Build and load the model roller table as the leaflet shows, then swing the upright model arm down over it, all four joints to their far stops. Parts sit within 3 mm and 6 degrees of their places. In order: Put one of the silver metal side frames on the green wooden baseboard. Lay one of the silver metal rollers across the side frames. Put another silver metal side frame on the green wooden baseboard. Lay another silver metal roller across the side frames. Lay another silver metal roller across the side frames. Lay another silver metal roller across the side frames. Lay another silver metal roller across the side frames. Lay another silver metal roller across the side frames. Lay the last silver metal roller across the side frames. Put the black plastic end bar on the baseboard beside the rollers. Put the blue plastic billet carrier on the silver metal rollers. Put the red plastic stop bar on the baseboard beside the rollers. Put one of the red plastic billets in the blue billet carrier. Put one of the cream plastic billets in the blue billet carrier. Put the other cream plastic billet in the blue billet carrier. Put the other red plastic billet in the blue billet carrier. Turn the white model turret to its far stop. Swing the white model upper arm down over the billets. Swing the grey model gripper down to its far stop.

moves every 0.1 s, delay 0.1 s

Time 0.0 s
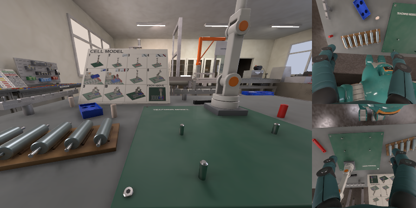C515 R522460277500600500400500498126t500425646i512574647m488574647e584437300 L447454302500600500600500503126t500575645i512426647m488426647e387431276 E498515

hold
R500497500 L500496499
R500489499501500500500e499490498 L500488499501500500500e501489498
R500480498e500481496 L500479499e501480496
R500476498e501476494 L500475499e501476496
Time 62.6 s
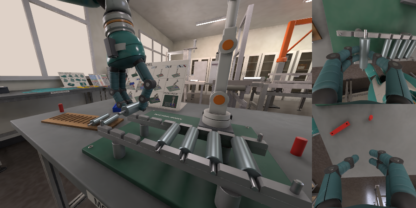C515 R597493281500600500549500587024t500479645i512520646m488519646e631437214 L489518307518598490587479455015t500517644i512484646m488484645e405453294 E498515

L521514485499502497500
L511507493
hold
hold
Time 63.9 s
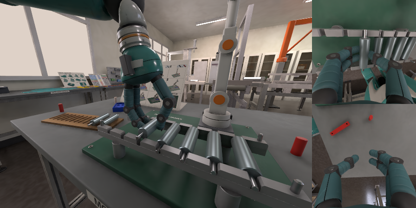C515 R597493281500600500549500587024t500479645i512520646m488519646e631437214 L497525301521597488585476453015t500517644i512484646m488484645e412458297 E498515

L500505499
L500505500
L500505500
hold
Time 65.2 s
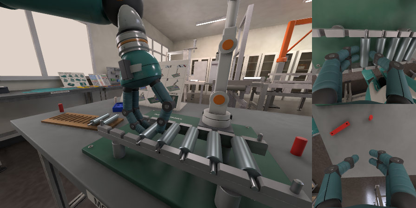C515 R597493281500600500549500587024t500479645i512520646m488519646e631437214 L496526302521597488585476453023t500521644i512481646m488481646e411459297 E498515

L496481503500499501500t500502501
L489477509501497503500t500499501i500502500m500502500
L481474516501496504500t500501502i500500501m500500501
L471482525501495504500t500497499i500503499m500503499e484487490
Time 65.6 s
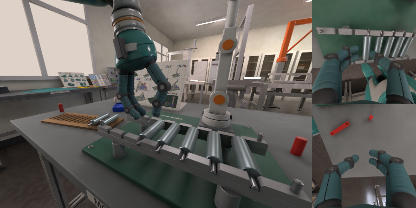C515 R597493281500600500549500587024t500479645i512520646m488519646e630437214 L493517305519598490587479455024t500521645i512480646m488480646e409454296 E498515

L461493532502495505500t500501500i500499500m500499500e481492489
L454499536502494506500t500501500i500499500m500499500e479496488
L451502537502494506500
L451505538503494506500
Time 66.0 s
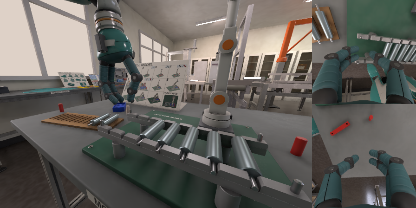C515 R597493281500600500549500587024t500479645i512520646m488519646e631437214 L475514319512599494592486462025t500522645i512480646m488480646e402451291 E498515

L452512538503494506500
L455516537503493506500
L460520534502494506500
L468520527502495505500
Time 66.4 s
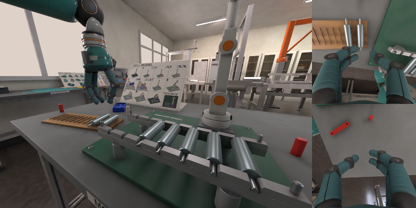C515 R597494281500600500549500587024t500479645i512520646m488519646e631437214 L455519335504600498596495471025t500522645i512479646m488479646e396453288 E498515

L477517519502497504500
L488510510502498502500
hold
hold
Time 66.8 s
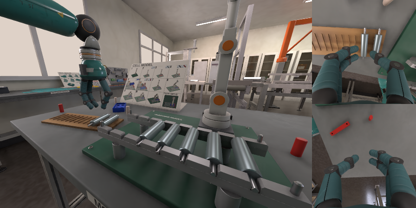C515 R597494281500600500549500587024t500479645i512520646m488519646e631437214 L447525342500600500597500475025t500522645i512479646m488479646e395457288 E498515

hold
hold
L500510500
L500520500e501506502
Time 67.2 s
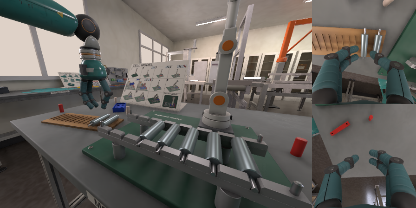C515 R597494281500600500549500587024t500479645i512520646m488519646e631437214 L447526342500600501597500475025t500522645i512479646m488479646e395457288 E498515

L500524500e502508503
L500522500e501509502
L500519500e501509502
L500516500t500497500i500504500m500503500e502506502
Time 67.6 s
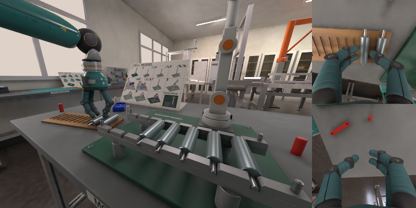C515 R597493281500600500549500587024t500479645i512520646m488519646e631437214 L447535342500600500597500475025t500522645i512479646m488479646e396460289 E498515

L500510500t500496500m500504500e501504501
L501503500t500496500i500504500
hold
L500501500t500488495i500509497m500509497
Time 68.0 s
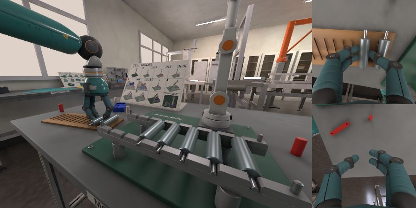C515 R597494281500600500549500587024t500479645i512520646m488519646e631437214 L447538342500600500597500475020t500519645i512482647m488482646e396462290 E498515

Lt500479490i500517493m500516493
L500500500t500478490i500518493m500517493
Lt500480491
L501498501
L500493501
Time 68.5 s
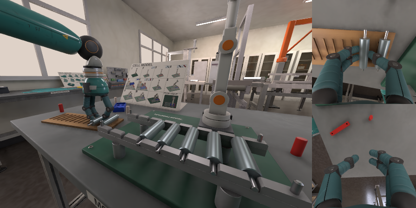C515 R597494281500600500549500587024t500479645i512520646m488519646e631437214 L447539342500600500597500475016t500516644i512484646m488483646e396462290 E498515

L501486499t500481492m500516494
L504479496499502499500i500516494
L509472492498503497500t500482492
L517463486498505496500
